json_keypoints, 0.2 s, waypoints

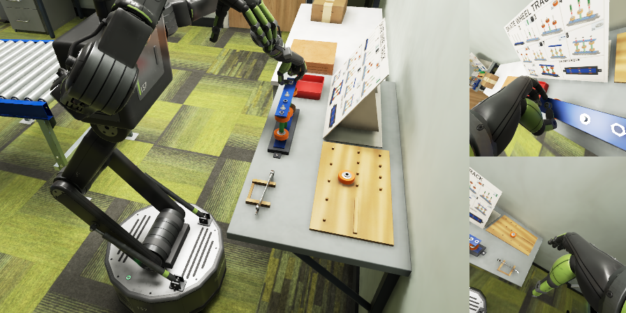R 406 -134 1281, 0 0 -100, 100 0 0, 96, tips 15 -12 123, 21 106 124, 4 106 125, -13 107 122, -28 104 102. L 459 287 945, 0 0 -100, -72 -69 -1, 13, tips 17 -27 106, 17 -65 108, 6 -43 70, -10 -42 60, -22 -40 54. Base. Camera 595 -816 1599, -22 71 -67, 96 27 -3
{"right": {"points": [405.8, -134.3, 1401.3, 347.5, -134.2, 1281.5, 463.5, -134.3, 1281.2], "thumb": [15.0, -12.0, 123.1], "index": [21.1, 105.6, 124.2], "middle": [4.0, 106.2, 125.3], "ring": [-12.5, 106.7, 121.6], "little": [-28.1, 104.4, 102.2]}, "left": {"points": [458.9, 286.6, 1064.8, 447.7, 275.8, 944.7, 471.1, 298.3, 944.9], "thumb": [17.1, -26.7, 106.0], "index": [17.4, -65.2, 107.8], "middle": [6.3, -43.3, 70.1], "ring": [-9.9, -42.2, 60.3], "little": [-21.9, -40.4, 54.4]}, "base": [0.0, 0.0, 0.000]}

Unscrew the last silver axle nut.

{"right": {"points": [405.6, -134.9, 1401.3, 347.4, -134.8, 1281.5, 463.4, -134.9, 1281.2]}, "left": {"points": [460.0, 286.7, 1064.6, 446.5, 278.3, 944.7, 472.5, 295.1, 944.6], "thumb": [17.4, -28.4, 106.2], "index": [17.0, -65.4, 108.0], "middle": [6.3, -43.3, 74.1], "ring": [-9.9, -40.2, 64.3], "little": [-20.9, -38.0, 57.4]}, "base": [-0.1, 0.1, 0.000]}
